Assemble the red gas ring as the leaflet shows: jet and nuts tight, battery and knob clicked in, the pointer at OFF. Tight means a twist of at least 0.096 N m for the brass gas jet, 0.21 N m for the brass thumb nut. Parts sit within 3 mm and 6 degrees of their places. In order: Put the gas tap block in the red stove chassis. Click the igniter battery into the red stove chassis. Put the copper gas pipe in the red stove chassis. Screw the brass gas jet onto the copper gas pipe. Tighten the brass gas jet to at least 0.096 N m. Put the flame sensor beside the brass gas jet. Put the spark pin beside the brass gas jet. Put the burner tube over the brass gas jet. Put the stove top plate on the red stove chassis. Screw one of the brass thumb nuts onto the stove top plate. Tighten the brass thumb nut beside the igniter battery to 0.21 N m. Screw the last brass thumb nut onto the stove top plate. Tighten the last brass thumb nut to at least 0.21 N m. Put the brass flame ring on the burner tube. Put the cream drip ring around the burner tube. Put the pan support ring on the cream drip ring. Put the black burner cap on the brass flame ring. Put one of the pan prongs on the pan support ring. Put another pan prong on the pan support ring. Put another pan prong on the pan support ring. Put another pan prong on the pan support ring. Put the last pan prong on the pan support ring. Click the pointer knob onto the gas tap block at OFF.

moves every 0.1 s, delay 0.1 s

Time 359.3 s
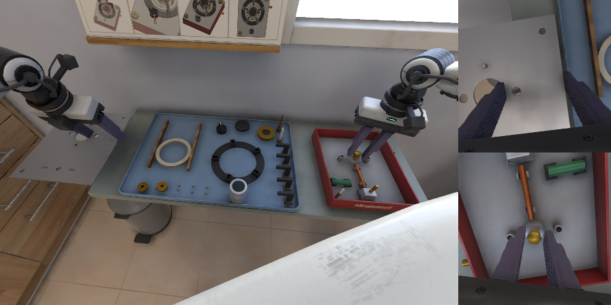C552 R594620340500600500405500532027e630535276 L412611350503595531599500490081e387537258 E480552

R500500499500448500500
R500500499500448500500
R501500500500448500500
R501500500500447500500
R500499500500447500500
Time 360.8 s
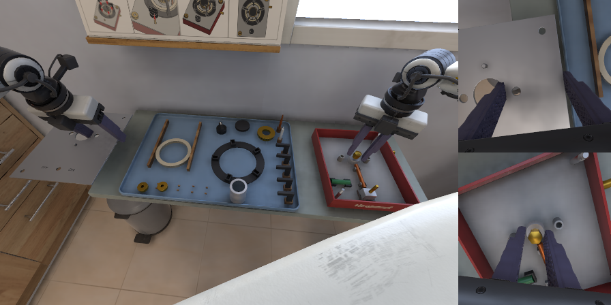C552 R594620339500600500588500453027e630535276 L412611350503595531599500490081e387537258 E480552

R501500500500456500500
R500500500500467500500
R500500500500482500500
R500500500500494500500
hold
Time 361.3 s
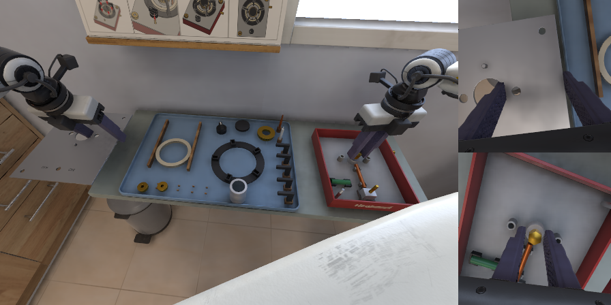C552 R594620340500600500599500512027e630535276 L412611350503595531599500490081e387537258 E480552

hold
R500500500500500500497
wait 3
R500500499500500500497
hold
R500500500500500500497
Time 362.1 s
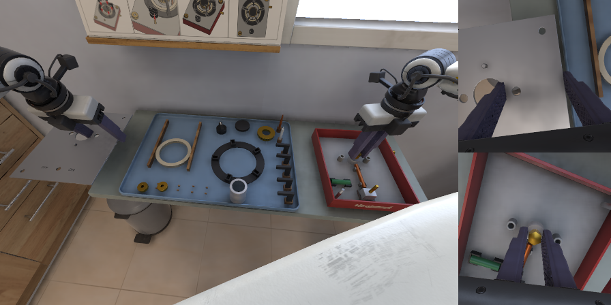C552 R594620339500600500599500512021e630535276 L412611350503595531599500490081e387537258 E480552

hold
hold
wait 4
R499500500500502500500
R499501500500513500500
R499501500500526500500
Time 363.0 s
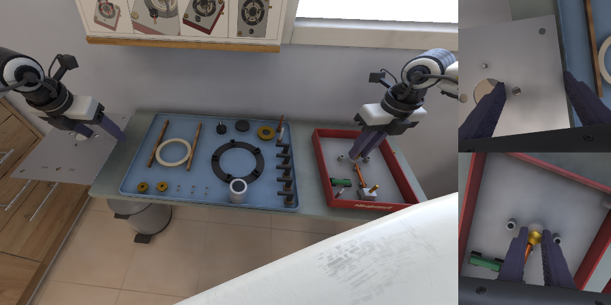C552 R594620340500600500600500504020e630535276 L412611350503595531599500490081e387537258 E480552

R500501500500539500500
R500501500500549500500
R500501500500552501500
R500501500500552501500
R500501500500552500500
